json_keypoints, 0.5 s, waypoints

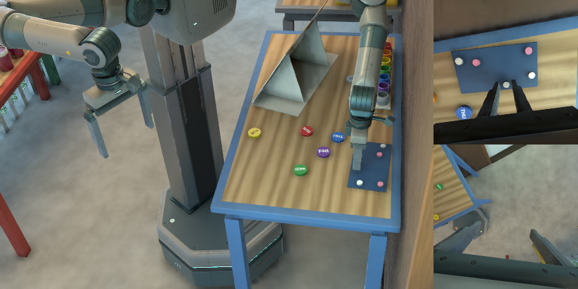R 410 -533 458, 0 0 -100, 0 -100 0, 128. L 633 118 31, 0 0 -100, 54 -84 0, 30. Base. Camera 1394 -998 1356, -59 44 -67, 67 73 -11
{"right": {"points": [410.6, -532.9, 578.4, 410.3, -458.7, 458.6, 410.3, -606.7, 458.2]}, "left": {"points": [633.7, 118.5, 150.9, 646.9, 97.2, 30.9, 619.6, 139.4, 30.9]}, "base": [0.0, 0.0, 0.000]}

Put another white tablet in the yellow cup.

{"right": {"points": [410.7, -532.8, 578.4, 410.4, -458.6, 458.5, 410.5, -606.6, 458.3]}, "left": {"points": [631.6, 117.2, 140.1, 644.9, 95.8, 20.1, 617.6, 138.1, 20.1]}, "base": [0.0, 0.1, 0.000]}
